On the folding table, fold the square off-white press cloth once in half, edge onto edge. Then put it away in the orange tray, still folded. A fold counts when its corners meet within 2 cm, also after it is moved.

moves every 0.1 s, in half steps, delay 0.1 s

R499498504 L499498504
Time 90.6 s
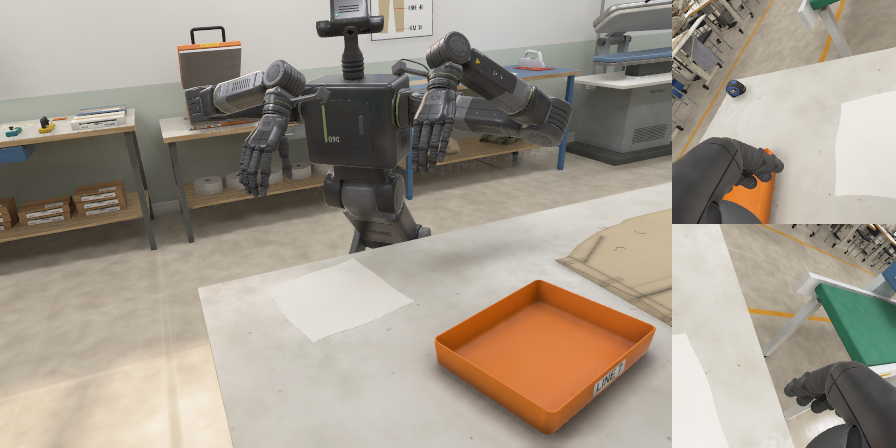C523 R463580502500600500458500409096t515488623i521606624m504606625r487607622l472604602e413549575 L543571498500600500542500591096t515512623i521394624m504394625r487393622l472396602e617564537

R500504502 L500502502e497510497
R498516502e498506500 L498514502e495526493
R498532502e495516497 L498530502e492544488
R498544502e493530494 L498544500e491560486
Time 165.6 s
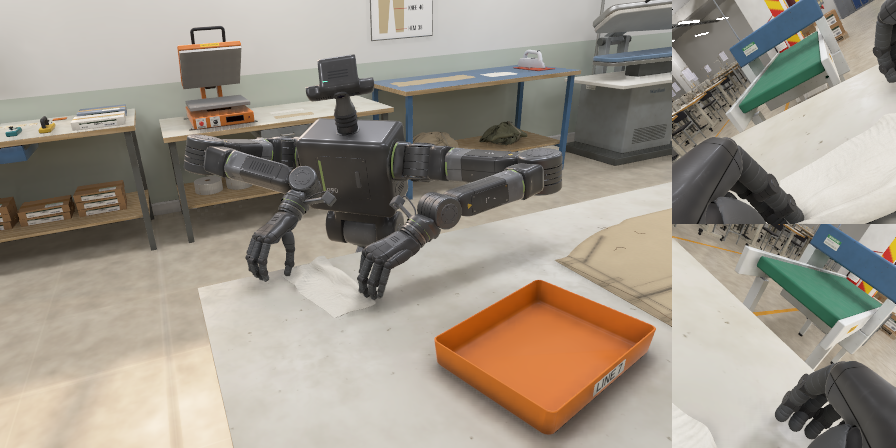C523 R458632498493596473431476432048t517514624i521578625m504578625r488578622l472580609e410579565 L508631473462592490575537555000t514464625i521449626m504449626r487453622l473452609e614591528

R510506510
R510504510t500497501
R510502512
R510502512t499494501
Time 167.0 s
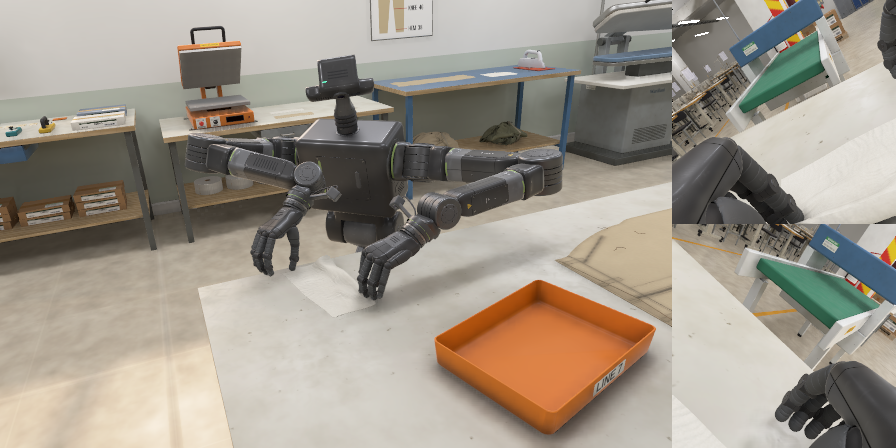C523 R460629500493596473431476432053t513510624i521578625m504578625r488578622l472580609e411576564 L508631473462592490575537555000t514464625i521449626m504449626r487453622l473452609e614591528

R524452530506496491500t502506500
R535466538509494488500
R540476543511492486500
R540484541509492488500
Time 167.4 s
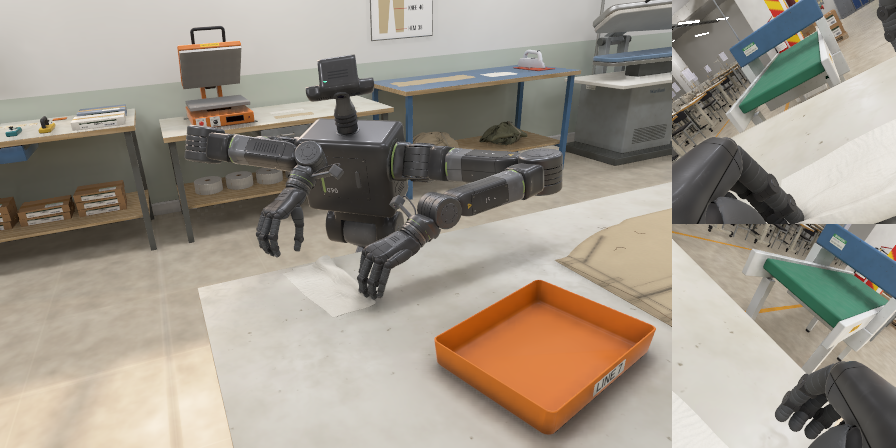C523 R467619506500597478432484429047t515515624i521578625m504578625r488578622l472580609e411571566 L508631473462592490575537555000t514464625i521449626m504449626r487453622l473452609e614591528

R533488536508494490500
R525492528506496491500
R513494515503498495500
R505498507
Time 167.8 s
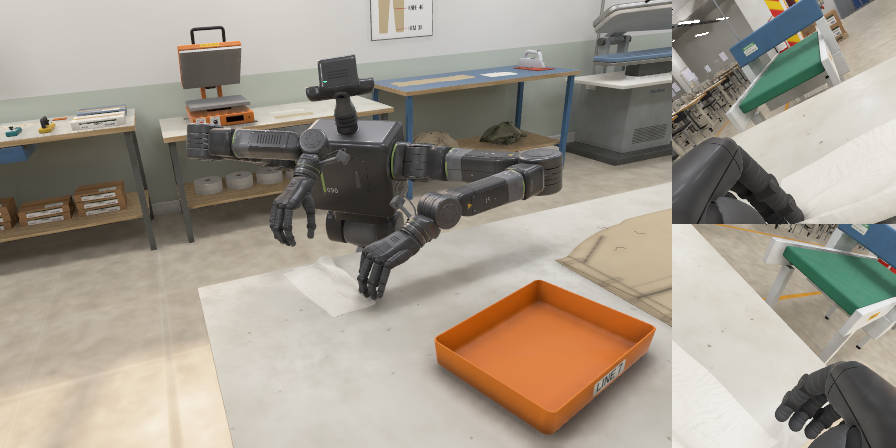C523 R473617512508598483434492426047t515516624i521578625m504578625r488578622l472580609e411571566 L508631473462592490575537555000t514464625i521449626m504449626r487453622l473452609e614591528

hold
hold
R500504502504512501500t500504500i500496500m500496500r500495500l500496500e517484496
R500510500508526500500t500505500i500495500m500495500l500495500e535474489
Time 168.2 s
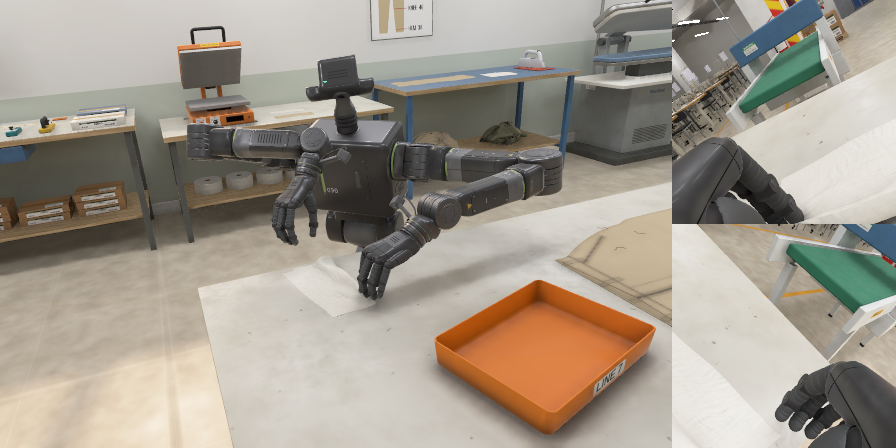C523 R474617513508598484433493426047t515516624i521577625m504577625r488578622l472580609e412571566 L508631473462592490575537555000t514464625i521449626m504449626r487453622l473452609e614591528

R500512500512532501500i500495500m500495500r500494499e545468489
R500512500512534501500t500504500i500497500m500497500l500497500e545468491
R498512500512536503500t500507499i500497500r500498500e552472489
R498514500512536503500t500501500i500499500m500499500e549488484
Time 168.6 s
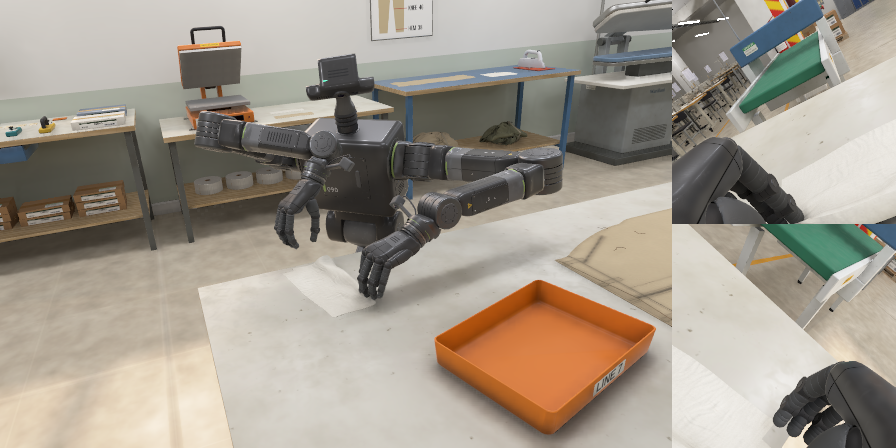C523 R474620513505599490418498443035t515521624i521572625m504572625r488572621l472575609e420564564 L508631473462592490575537555000t514464625i521449626m504449626r487453622l473452609e614591528

R500510498510534500500t500505499i500497500m500498500
R500512500512536501500t500499500i500501500m500499500
R498514500512536501500i500501500
R498514500512534503500m500501500
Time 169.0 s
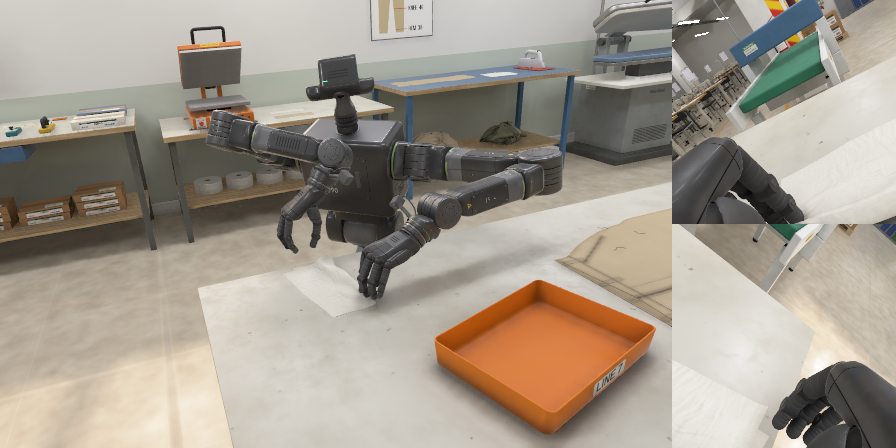C523 R474623512502600498406501467031t515525624i521570625m504570625r488571622l472574609e428564561 L508631473462592490575537555000t514464625i521449626m504449626r487453622l473452609e614591528

R498514500512534503500
R500512500512534501500
R500512500510534500500
R498512500510532500500
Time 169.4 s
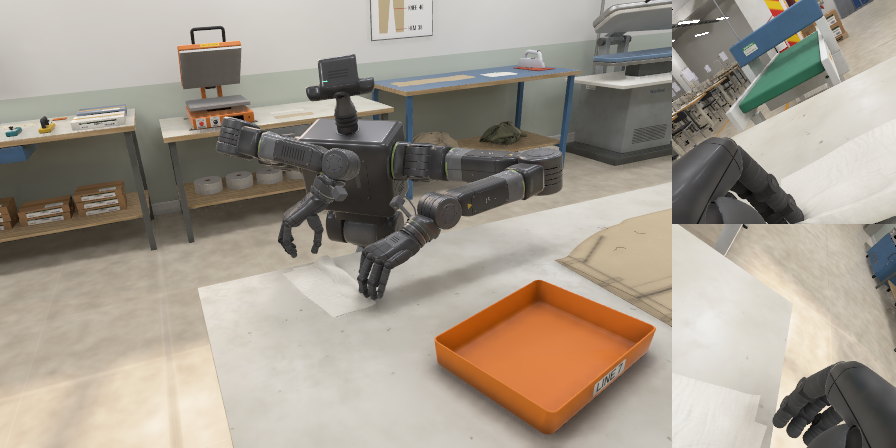C523 R474627512502600507400502494033t515523624i521571625m504571625r488571622l472574609e436569557 L508631473462592490575537555000t514464625i521449626m504449626r487453622l473452609e614591528

R498510500508526502500e526508491
R498506500506518501500e526498495
R500502502504510501500
hold
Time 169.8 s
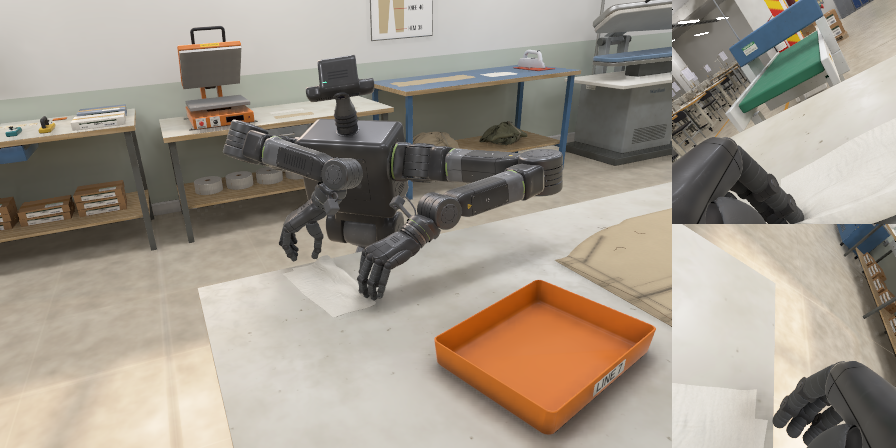C523 R474629512503599512400502508033t515523624i521571625m504571625r488571622l472574609e440570555 L508631473462592490575537555000t514464625i521449626m504449626r487453622l473452609e614591528

hold
hold
R500506500
R500512500
R500518500
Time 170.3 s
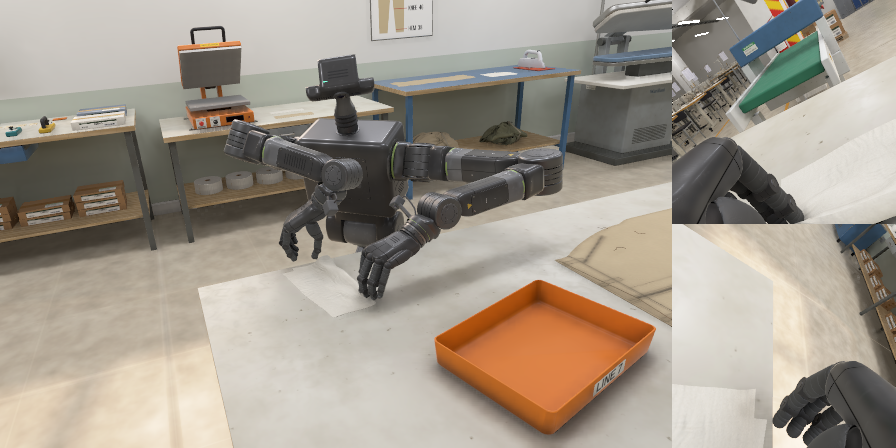C523 R474629512503599512400501509033t515523624i521571625m504571625r488571622l472574609e440570555 L508631473462592490575537555000t514464625i521449626m504449626r487453622l473452609e614591528

R500518502e497522493
R500516502e497522493
R500512502e499520494
hold
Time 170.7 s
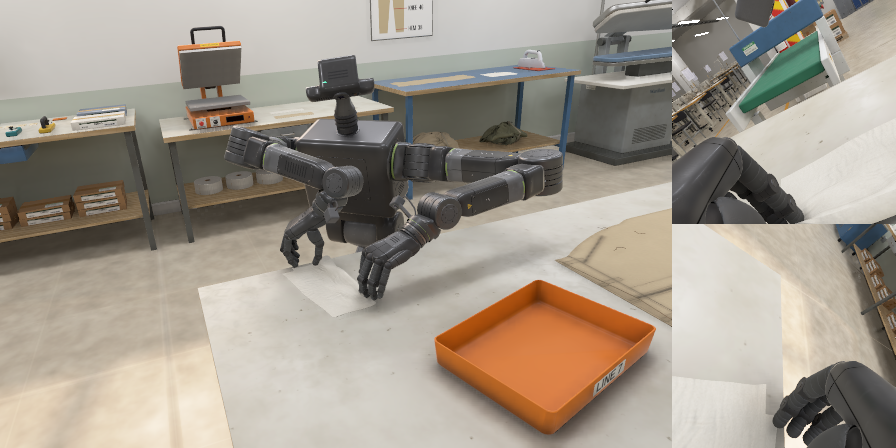C523 R474634511503599512400501509033t515523624i521571625m504571625r488571622l472574609e440574554 L508631473462592490575537555000t514464625i521449626m504449626r487453622l473452609e614591528

hold
R500500502
hold
Rt500496500i501504500m500503500r500504500l501503500
R497502503499494496500t500490500i501511500m500509500r500509500l501508500
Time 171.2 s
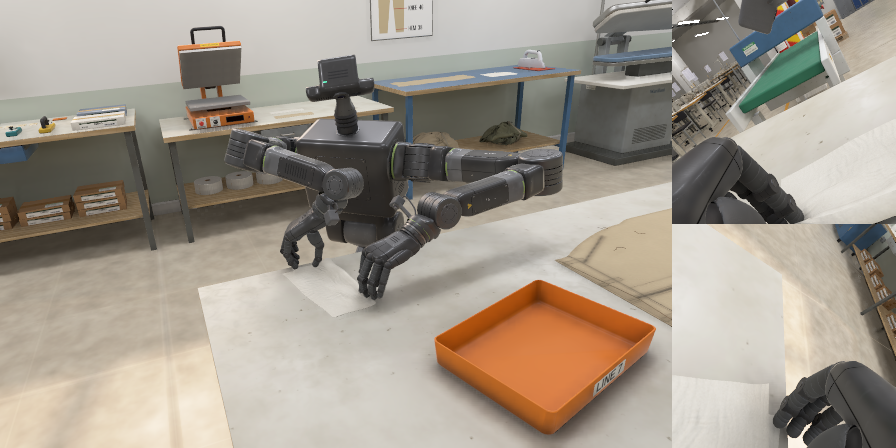C523 R474634511502599512400501509033t515523624i521571625m504571625r488571622l472574609e440574554 L508631473462592490575537555000t514464625i521449626m504449626r487453622l473452609e614591528

R493502503499490494500t500485500i501518500m500514500r500512500l500514500
R491502502499488496500i501521500m500512500r500512500l500509500
R490504500500486498500i500519500
R490504498500486500500t500497500i500514499l500502500
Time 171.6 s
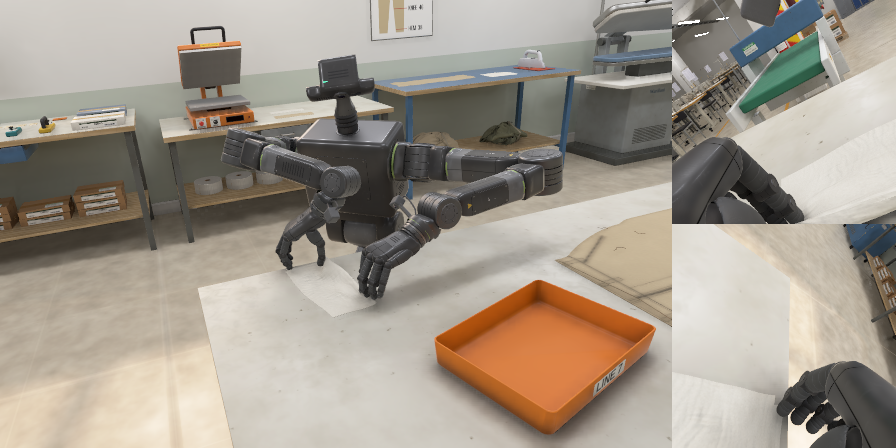C523 R473634511504599512400503502061t515509624i521585625m504585625r488585622l472587610e437574554 L508631474462592490575537555000t514464625i521449626m504449626r487453622l473452609e614591527

R490504498500488500500i501510499
R490502500500490500500i501506499
R492502500500490498500i501502500
R492502500500490498500i501499501
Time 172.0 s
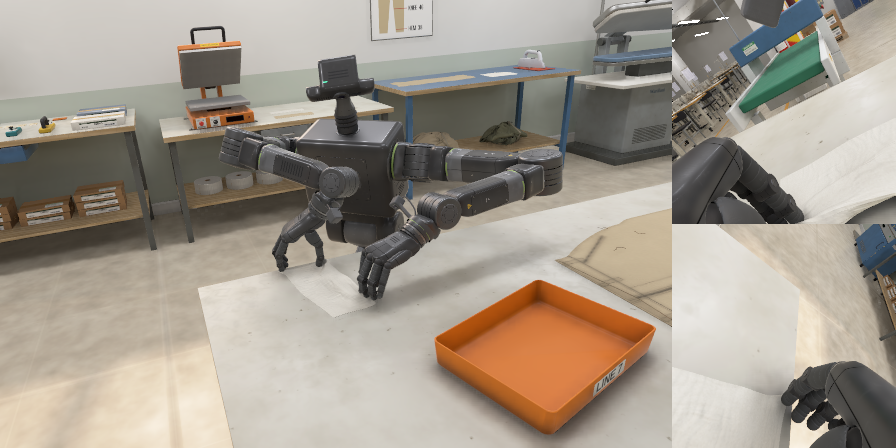C523 R472634511501599512400502494069t515507624i521595624m504587625r488587622l472589609e436573555 L508631473462592490575537555000t514464625i521449626m504449626r487453622l473452609e613591527

R492500498500492498500i501497501
R492502498500494500500i501496501
R492502498500494500500i501496501
Ri502496501
